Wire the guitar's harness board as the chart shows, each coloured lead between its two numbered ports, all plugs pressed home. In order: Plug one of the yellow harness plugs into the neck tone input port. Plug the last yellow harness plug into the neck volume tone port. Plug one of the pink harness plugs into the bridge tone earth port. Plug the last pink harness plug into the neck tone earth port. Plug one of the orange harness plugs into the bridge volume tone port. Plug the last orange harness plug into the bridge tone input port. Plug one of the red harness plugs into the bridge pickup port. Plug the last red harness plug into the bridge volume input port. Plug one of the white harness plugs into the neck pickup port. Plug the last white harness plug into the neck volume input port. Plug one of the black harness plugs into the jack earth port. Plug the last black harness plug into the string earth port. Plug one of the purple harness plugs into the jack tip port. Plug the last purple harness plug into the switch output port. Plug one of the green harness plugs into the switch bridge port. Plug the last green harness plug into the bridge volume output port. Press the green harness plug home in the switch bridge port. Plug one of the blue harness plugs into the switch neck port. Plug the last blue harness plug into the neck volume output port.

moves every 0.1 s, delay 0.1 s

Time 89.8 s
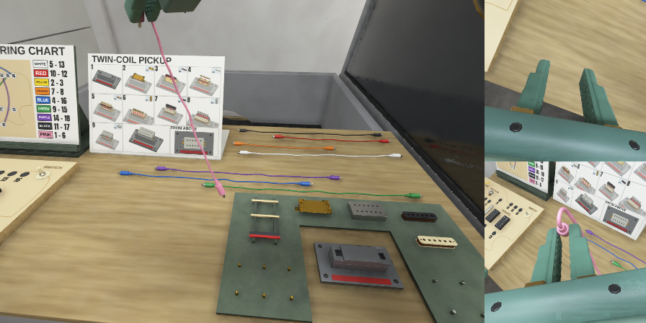C536 R472507333444550566576500564010e570497316 L415552304495582557600500509033e379522214 E470536

hold
hold
hold
hold
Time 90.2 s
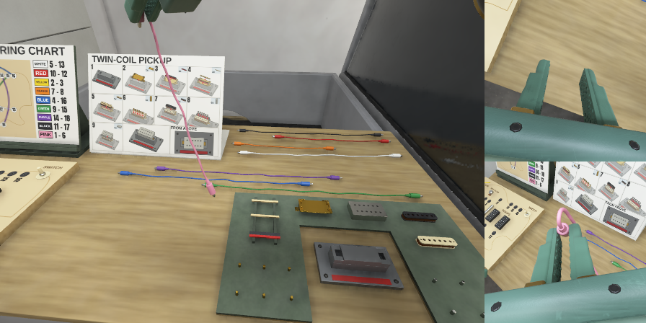C536 R472507333444550566576500564010e570497316 L415552304495582557600500509033e379522214 E470536

hold
hold
hold
hold
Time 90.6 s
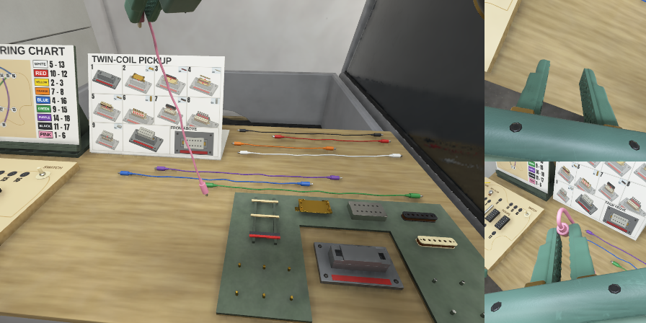C536 R472507333444550566576500564010e570497316 L415552304495582557600500509033e379522214 E470536

hold
hold
hold
hold
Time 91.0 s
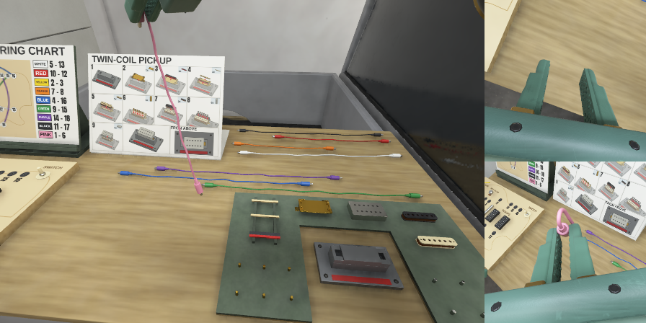C536 R472507333444550566576500564010e570497316 L415552304495582557600500509033e379522214 E470536

hold
hold
hold
hold
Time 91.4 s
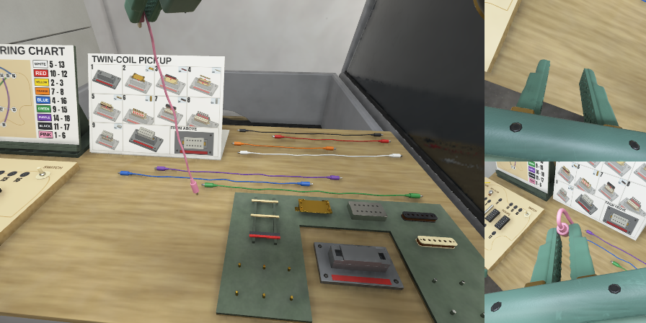C536 R472507333444550566576500564010e570497316 L415552304495582557600500509033e379522214 E470536

hold
hold
hold
hold
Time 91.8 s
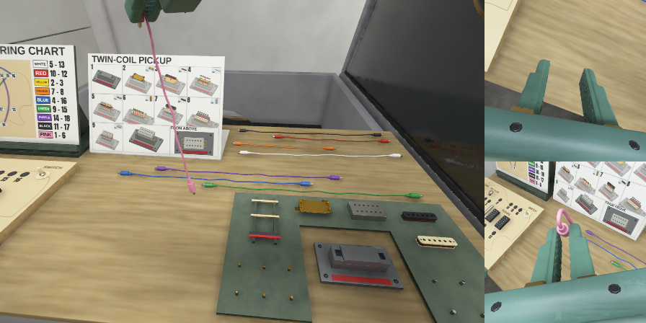C536 R472507333444550566576500564010e570497316 L415552304495582557600500509033e379522214 E470536

hold
hold
hold
hold
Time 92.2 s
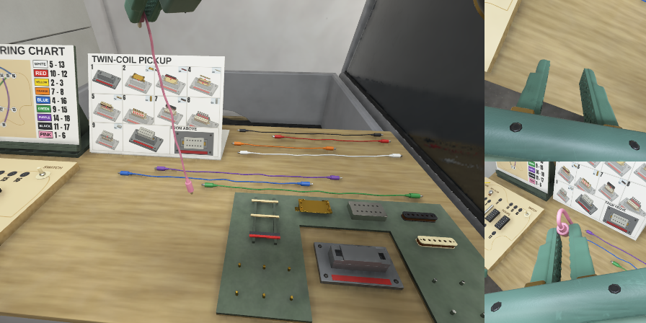C536 R472507333444550566576500564010e570497316 L415552304495582557600500509033e379522214 E470536

hold
hold
hold
hold
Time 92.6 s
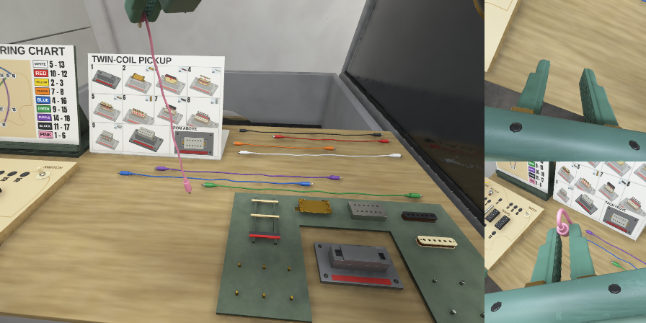C536 R472507333444550566576500564010e570497316 L415552304495582557600500509033e379522214 E470536

hold
hold
hold
hold
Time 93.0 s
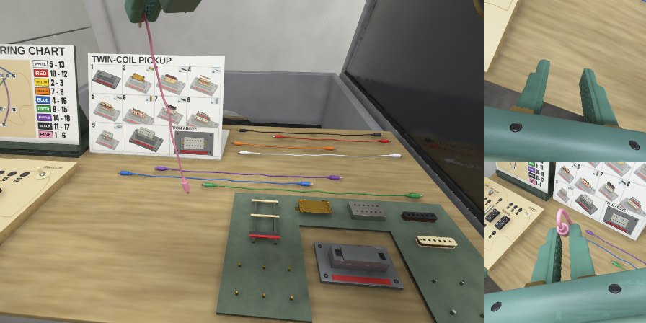C536 R472507333444550566576500564010e570497316 L415552304495582557600500509033e379522214 E470536

hold
hold
hold
hold
